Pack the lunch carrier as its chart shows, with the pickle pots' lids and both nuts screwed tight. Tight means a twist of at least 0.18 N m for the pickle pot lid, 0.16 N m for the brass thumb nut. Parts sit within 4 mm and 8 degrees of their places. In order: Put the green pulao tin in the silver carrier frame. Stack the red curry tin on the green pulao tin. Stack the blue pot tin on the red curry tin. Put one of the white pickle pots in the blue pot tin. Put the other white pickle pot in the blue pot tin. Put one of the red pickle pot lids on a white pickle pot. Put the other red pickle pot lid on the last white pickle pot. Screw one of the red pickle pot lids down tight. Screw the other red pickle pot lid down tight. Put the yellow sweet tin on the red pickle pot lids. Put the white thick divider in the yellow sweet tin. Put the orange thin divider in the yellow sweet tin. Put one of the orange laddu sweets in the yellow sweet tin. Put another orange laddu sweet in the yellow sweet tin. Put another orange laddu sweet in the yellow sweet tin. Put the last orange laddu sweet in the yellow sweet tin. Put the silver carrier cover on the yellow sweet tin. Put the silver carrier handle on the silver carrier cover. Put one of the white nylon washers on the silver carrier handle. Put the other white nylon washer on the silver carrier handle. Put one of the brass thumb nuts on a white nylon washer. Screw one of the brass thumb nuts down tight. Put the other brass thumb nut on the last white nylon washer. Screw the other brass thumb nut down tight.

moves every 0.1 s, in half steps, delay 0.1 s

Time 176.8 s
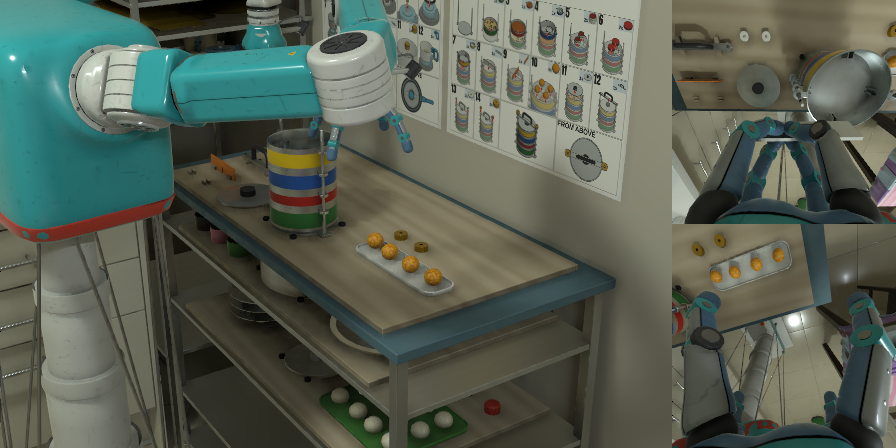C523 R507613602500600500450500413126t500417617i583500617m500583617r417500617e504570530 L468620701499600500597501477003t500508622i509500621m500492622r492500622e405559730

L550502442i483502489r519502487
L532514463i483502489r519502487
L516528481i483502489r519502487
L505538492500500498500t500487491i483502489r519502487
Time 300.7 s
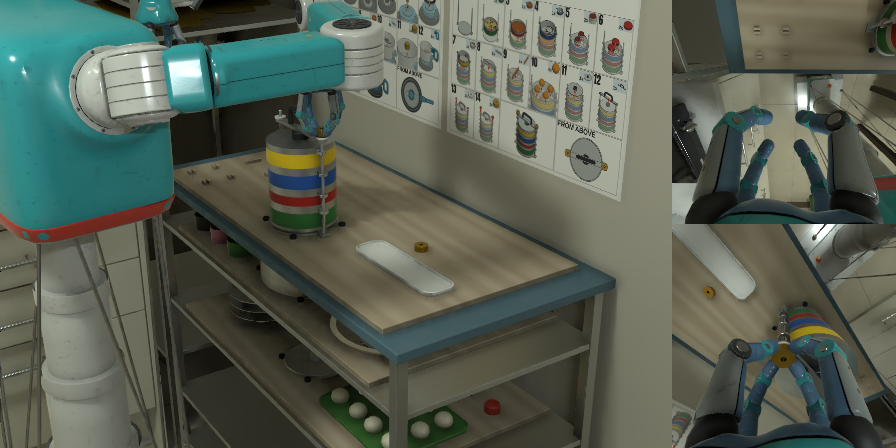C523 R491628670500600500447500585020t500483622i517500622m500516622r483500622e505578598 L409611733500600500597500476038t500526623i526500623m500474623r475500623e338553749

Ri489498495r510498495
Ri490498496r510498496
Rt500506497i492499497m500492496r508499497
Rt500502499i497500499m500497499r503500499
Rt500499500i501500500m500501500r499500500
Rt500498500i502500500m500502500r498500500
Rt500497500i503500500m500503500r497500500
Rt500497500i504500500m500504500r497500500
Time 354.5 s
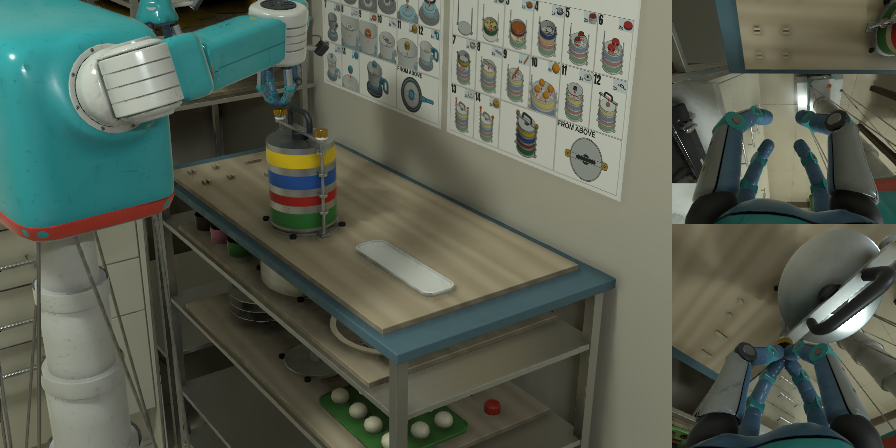C523 R470624703500600500429500429004t500491621i508500620m500509620r492500620e476577631 L409611734500600500597500476038t500526623i526500623m500474623r475500623e338553749

R500496498500382500500
R498496500500382500500
R498496500500380500500t500499500
R498498498500380500500
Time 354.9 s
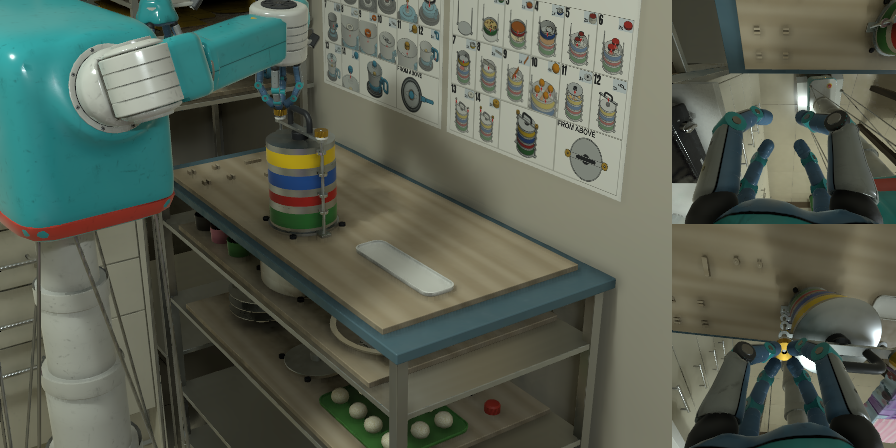C523 R470624703500600500512500401014t500486623i514500623m500514623r486500623e476577631 L409611733500600500597500476038t500526623i526500623m500474623r475500623e338553749

R500496498500382500500
R500496498500380500500
R498496500500382500500
R498496500500382500500
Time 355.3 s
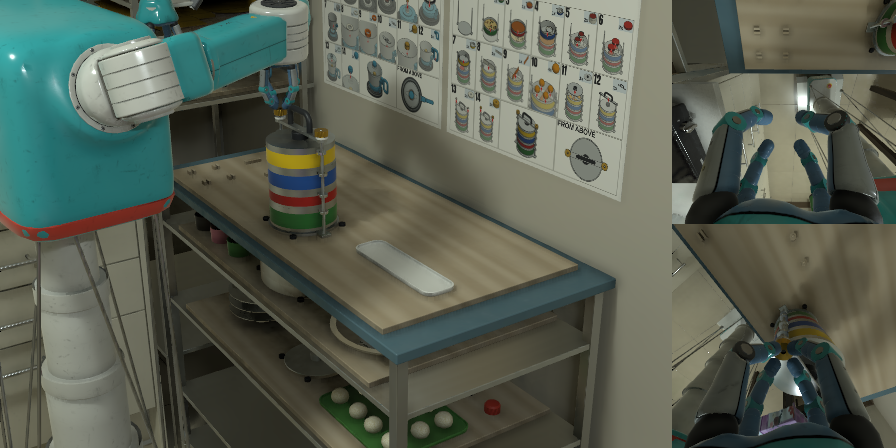C523 R470624703500600500585500448014t500486623i514500623m500514623r486500623e476576631 L409611733500600500597500476038t500526623i526500623m500474623r475500623e338553749

R498496500500384498500
R498496498500382498500
R498496498500380500500
R498498498500388500500
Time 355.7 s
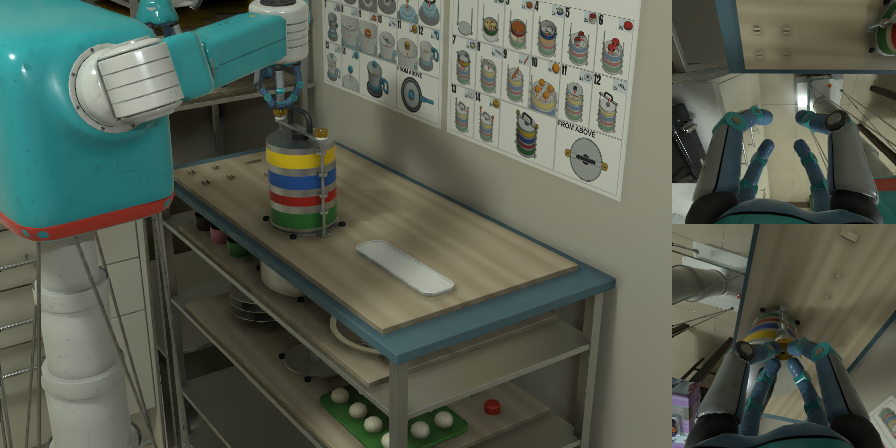C523 R470624703500600500594500534014t500486623i514500623m500514623r486500623e476576631 L409611733500600500597500476038t500526623i526500623m500474623r475500623e338553749

R498506500500432500500e498510504
R498512500500484500500
R498508500500546500500
R498508498500594500500
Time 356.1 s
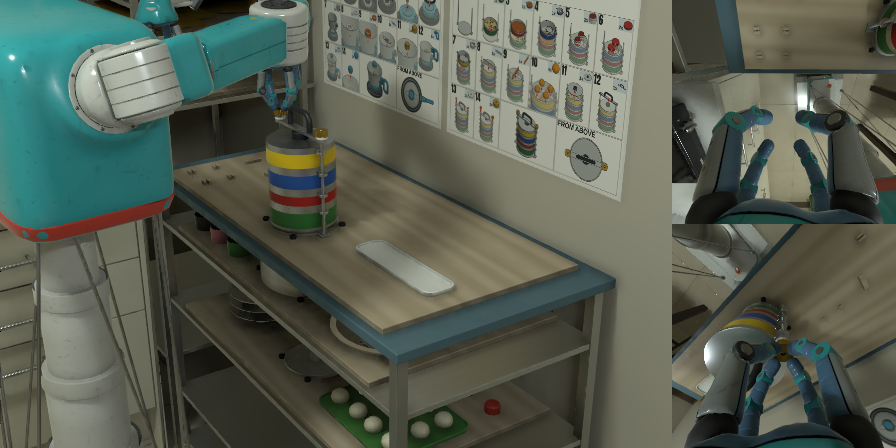C523 R470625703500600501588499548014t500486623i514500623m500514623r485500623e476577631 L409611733500600500597500476038t500526623i526500623m500474623r475500623e338553749

R498508498500616500500r501500500
R498508500500620502500
R498508500500620502500
R498508500500622502500t500499501
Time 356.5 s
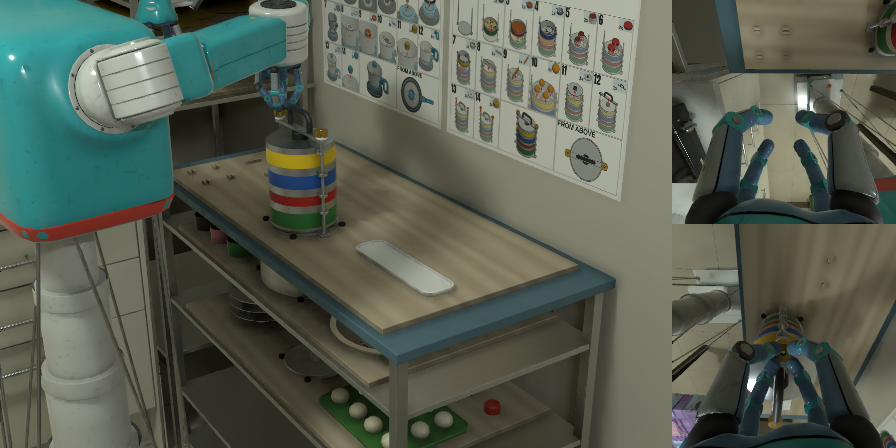C523 R470625703500600501593500464014t500486623i514500623m500514623r485500623e476577631 L409611733500600500597500476038t500526623i526500623m500474623r475500623e338553749

R498508500500622500500m500501500
R498508500500622500500e500516498
R498508500500622500500e500516498
R498508500500622500500
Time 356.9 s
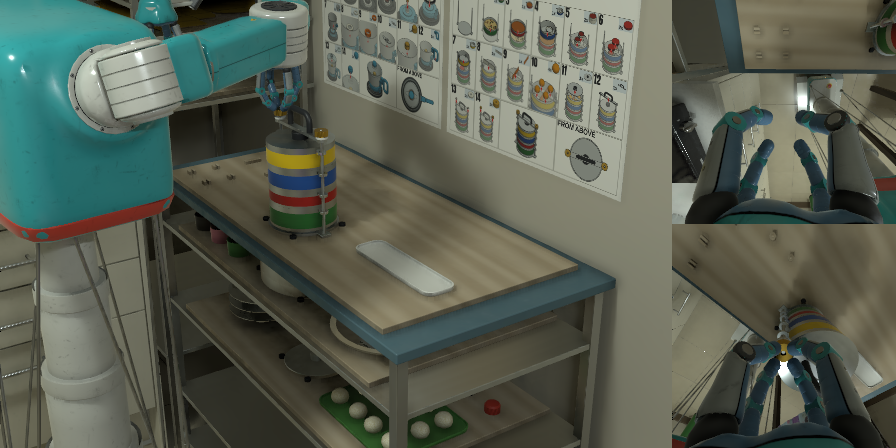C523 R470625703500600500530500404014t500486623i514500623m500514623r485500623e476578631 L409611733500600500597500476038t500526623i526500623m500474623r475500623e338553749

R498508502500622500500
R498508502500620500500
R500508502500622502500
R500508500500620502500
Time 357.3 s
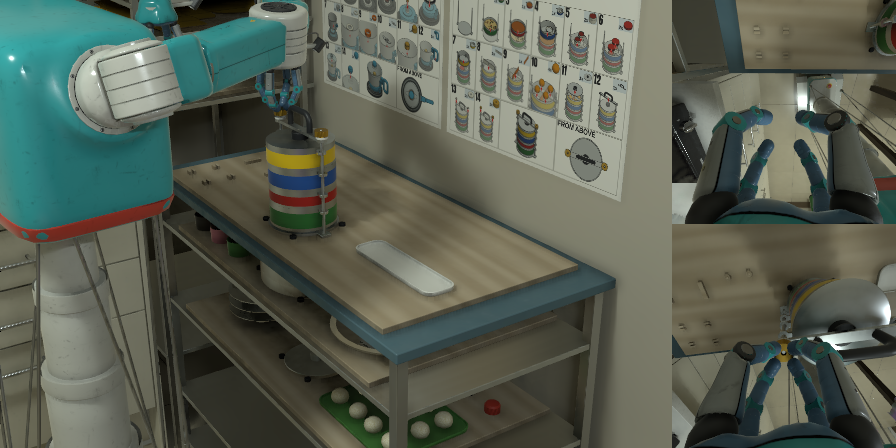C523 R470625703500600500443500418015t500486623i514500623m500515623r486500623e476578631 L409611733500600500597500476038t500526623i526500623m500474623r475500623e338553749

R500508500500620500500t500498500m500499500
R500508500500622500500
R500508500500622500500
R500508500500620500500r501500501
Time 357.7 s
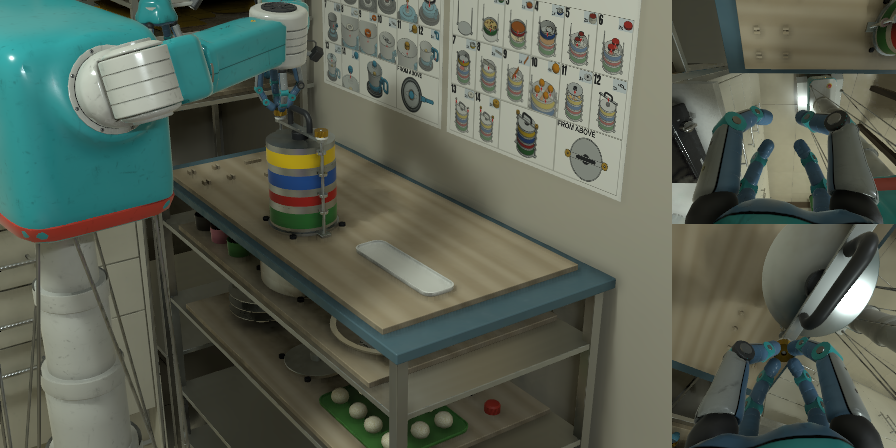C523 R470625703500600500400500492016t500485623i514500623m500515623r486500623e476578631 L409611733500600500597500476038t500526623i526500623m500474623r475500623e338553749

R500508500500622500500t500501500
R500508500500620500500
R500508500500622502500
R498510498500614502500e500518502
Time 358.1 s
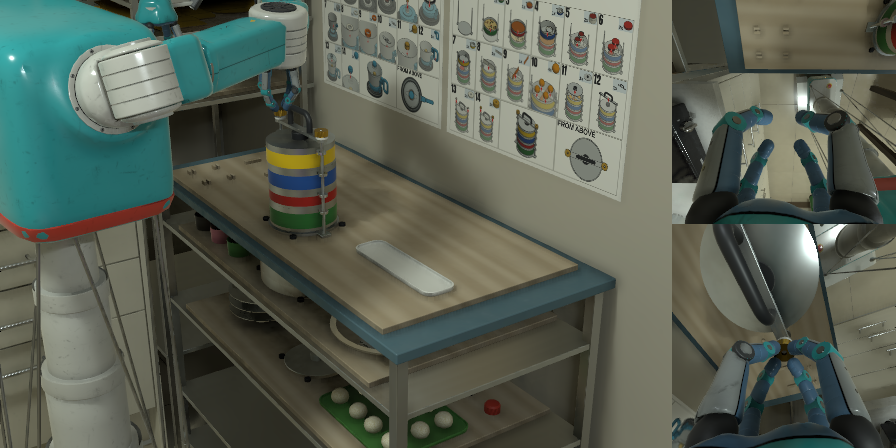C523 R470625703500600500432500573015t500486623i515500623m500514623r486500623e476578631 L409611733500600500597500476038t500526623i526500623m500474623r475500623e338553749

R498510498500572500500e502516498
hold
hold
hold
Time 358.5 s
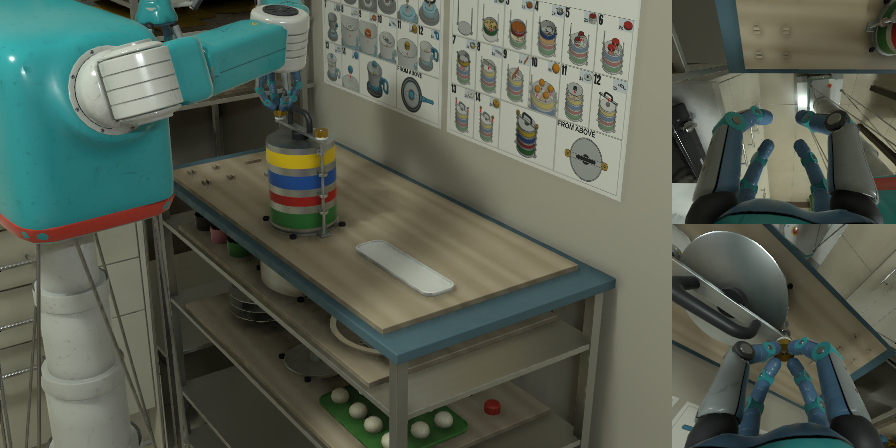C523 R470625703500600501458500591015t500486623i515500623m500514623r486500623e476579631 L409611733500600500597500476038t500526623i526500623m500474623r475500623e338553749

R498500500
R498492500498494502500i499500500r499500500
R498492500500454500500
R498494498500408500500
R500494498500386500500
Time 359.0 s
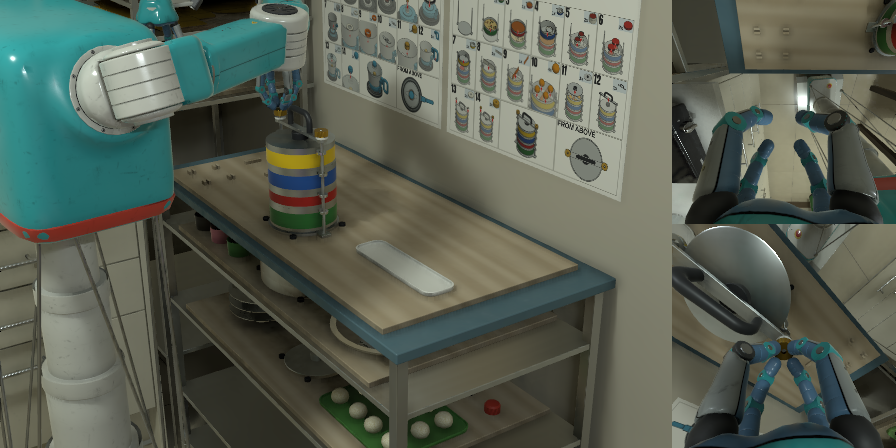C523 R470625703500600500436500577015t500486623i514500623m500514623r486500623e476578631 L409611734500600500597500476038t500526623i526500623m500474623r475500623e338553749

R500496498500382500500
R500496498500382500500
R498496500500384500500
R498496500500382498500
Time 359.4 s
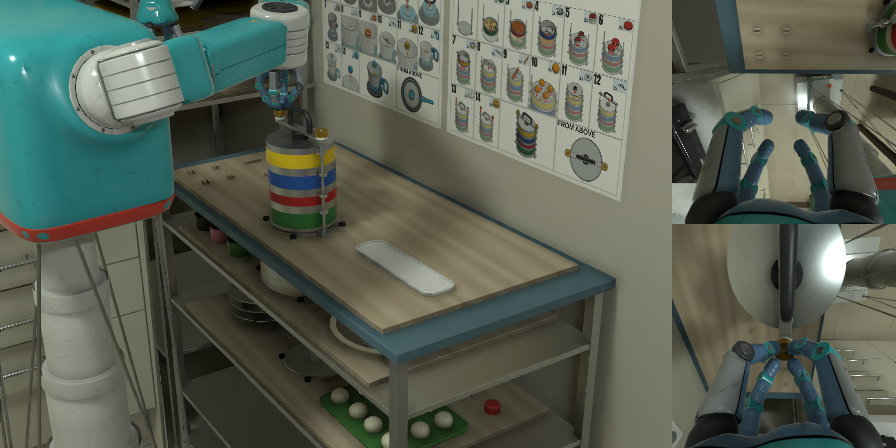C523 R470625703500600500400500499015t500486623i514500623m500514623r485500623e476577631 L409611734500600500597500476038t500526623i526500623m500474623r475500623e338553748

R498496498500382498500
R500496498500380500500
R500496500500380500500
R498496500500382500500
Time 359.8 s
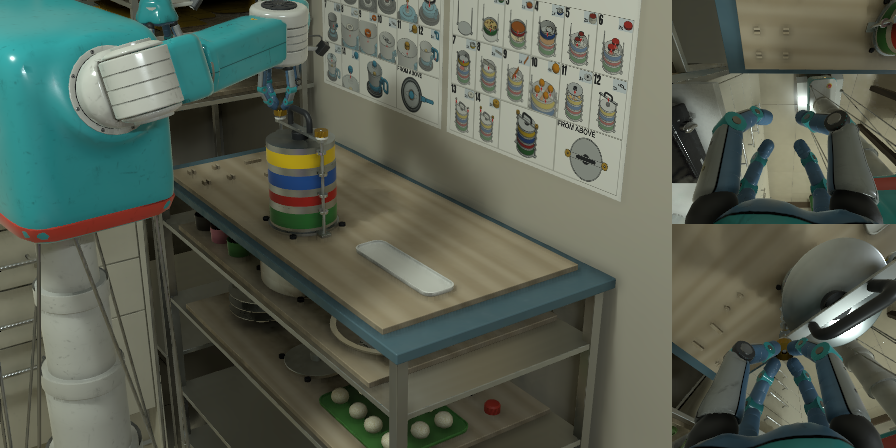C523 R470625703500600500439500421015t500486623i514500623m500514623r485500623e476577631 L409611733500600500597500476038t500526623i526500623m500474623r475500623e338553749

R496496498500384500500
R498496498500382500500
R500496500500382498500
R498498500500380498500
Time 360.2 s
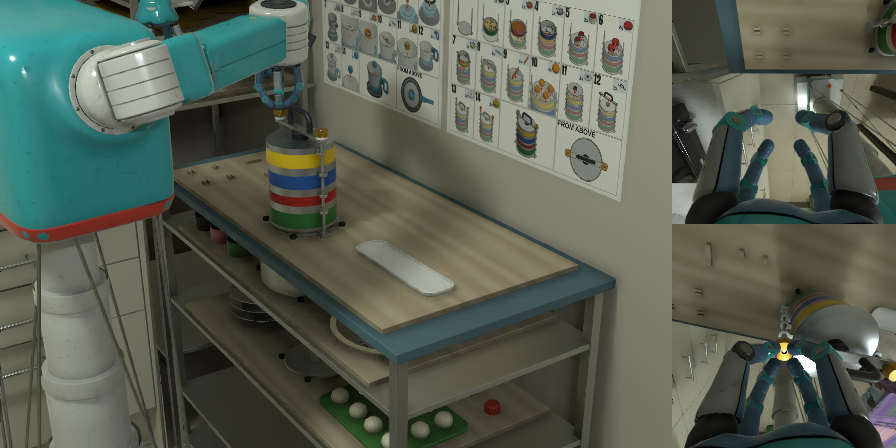C523 R470625703500600500523500403015t500486623i514500623m500514623r485500623e476576631 L409611733500600500597500476038t500526623i526500623m500474623r475500623e338553749

R498498498500380500500
R500496498500382500500e498506500
R498496498500384500500
R496496500498382500500
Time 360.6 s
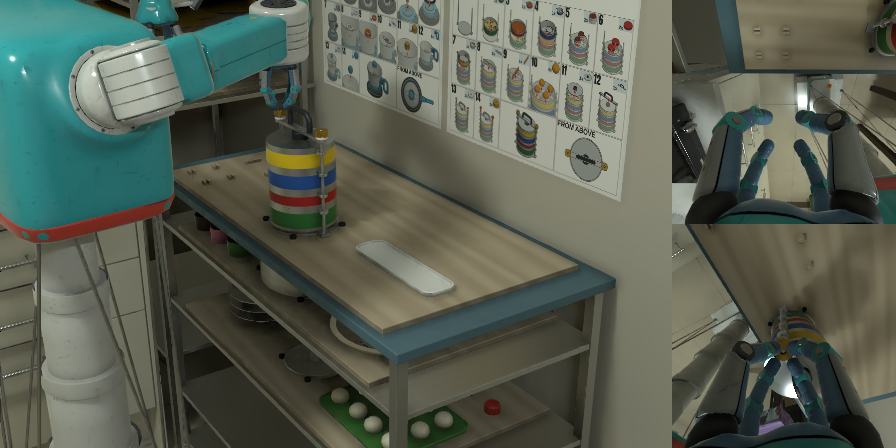C523 R470625703500600500591500458015t500486623i514500623m500514623r485500623e476577631 L409611733500600500597500476038t500526623i526500623m500474623r475500623e338553748

R498494500500382500500
R498496498500380500500
R500500498500390500500
R500506500500432500500
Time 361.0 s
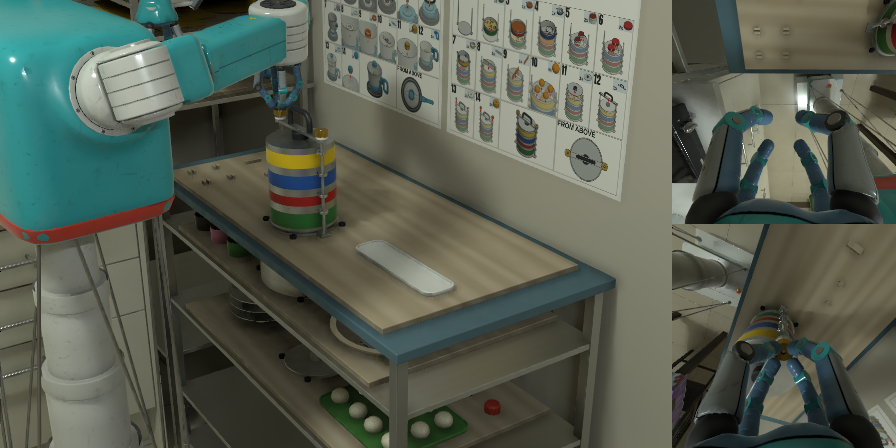C523 R470625703500600500590500544015t500486623i514500623m500514623r485500623e476577631 L409611733500600500597500476038t500526623i526500623m500474623r475500623e338553748

R498512500500484500500
R498508498500546500500
R498508498500594500500r501500500
R498508500500616500500
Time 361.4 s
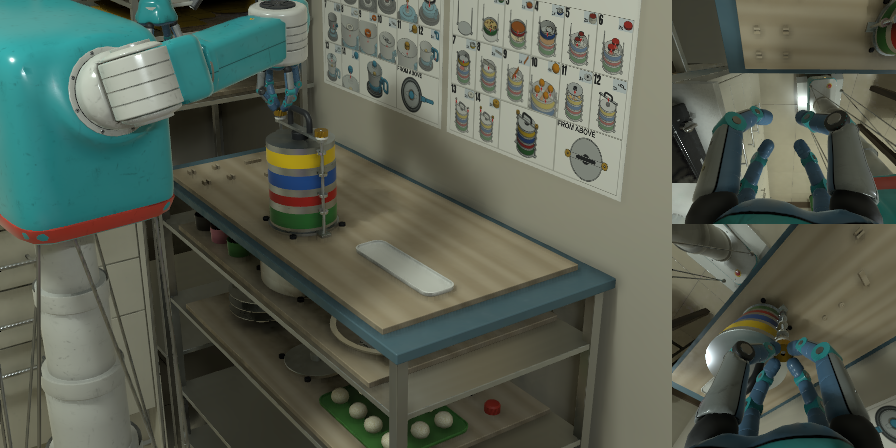C523 R470625703500600501592500539014t500486623i514500623m500514623r485500623e476577631 L409611733500600500597500476038t500526623i526500623m500474623r475500623e338553748

R498508500500620500500m500501500
R498508500500622500500
R498508500500620502500e500512498
R498508500500622502500i501500500e500516498
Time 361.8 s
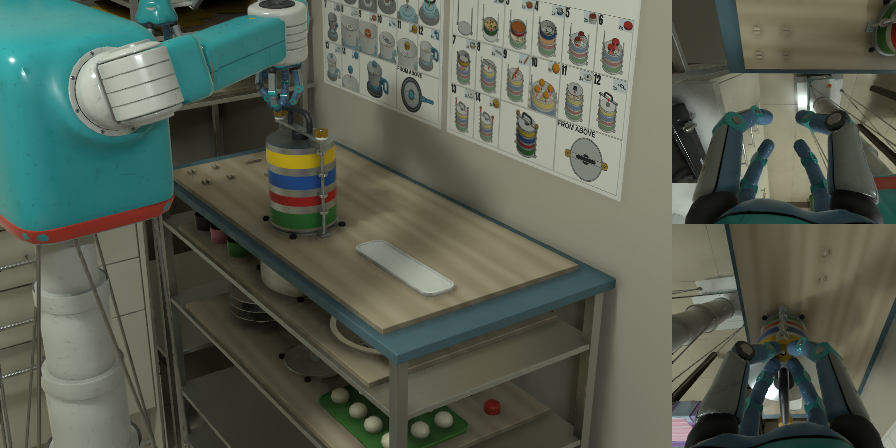C523 R470625703500600500589500454015t500486623i514500623m500514623r485500623e476577631 L409611733500600500597500476038t500526623i526500623m500474623r475500623e338553748

R498508500500622500500
R498508500500620500500
R498508500500622500500
R498508500500622500500r501500501
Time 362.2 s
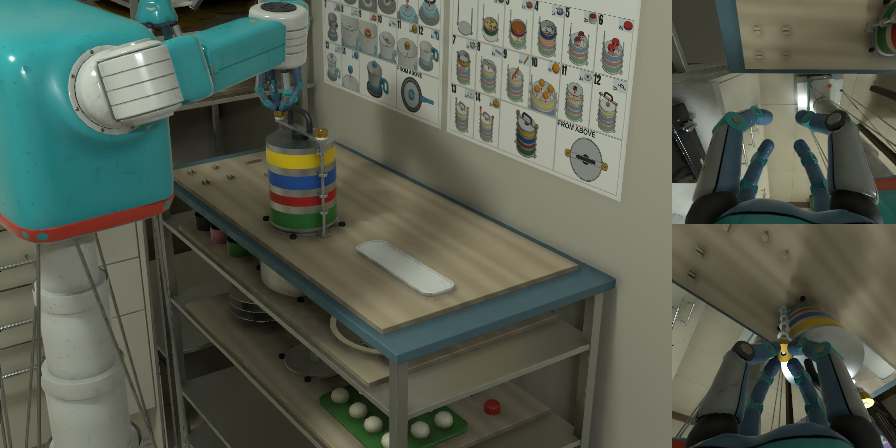C523 R470626703500600500519500402015t500486623i515500623m500514623r486500623e476578631 L409611733500600500597500476038t500526623i526500623m500474623r475500623e338553749

R500508502500622500500i500500501
R500508500500622500500
R500508500500622500500r500500501
R500508500500622500500i499500500
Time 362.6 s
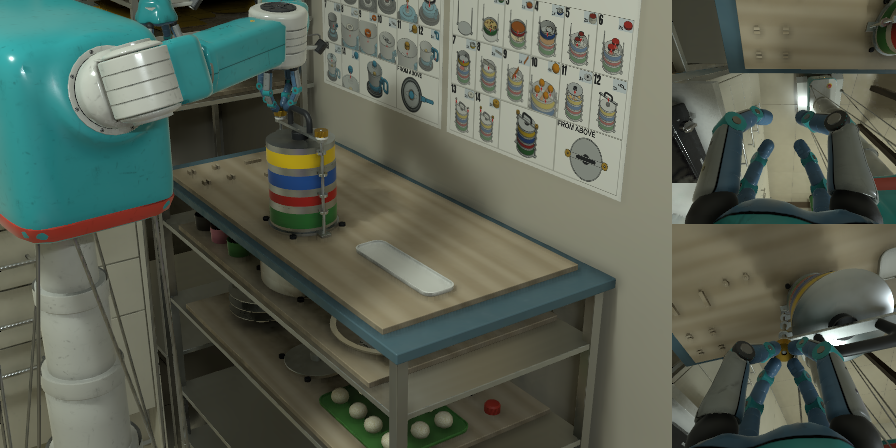C523 R470626703500600500434500425015t500486623i515500623m500514623r486500623e476578631 L409611733500600500597500476038t500526623i526500623m500474623r475500623e338553749

R500508500500620500500
R500510500500620500500
R500510500500622500500e498516502
R500508498500622502500
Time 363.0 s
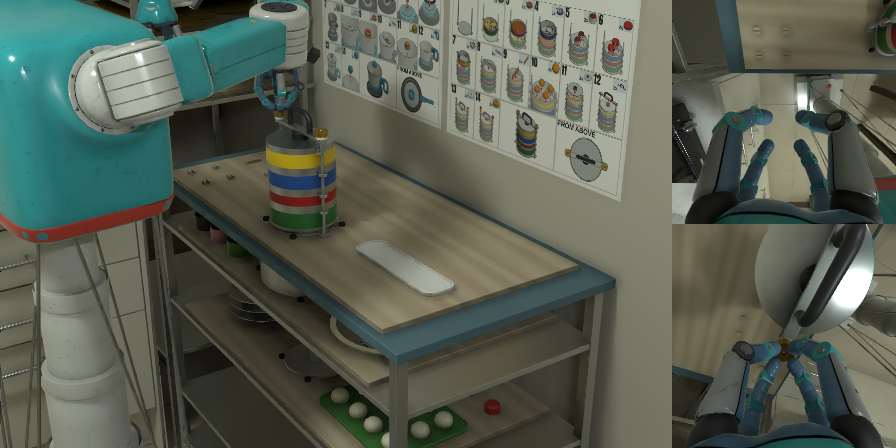C523 R470626703500600501400500504015t500486623i515500623m500515623r486500623e476579631 L409611733500600500597500476038t500526623i526500623m500474623r475500623e338553749

R500508498500622502500i498500500r499500500
R500510498500622500500
R500510498498612500500
R500508500500572502500
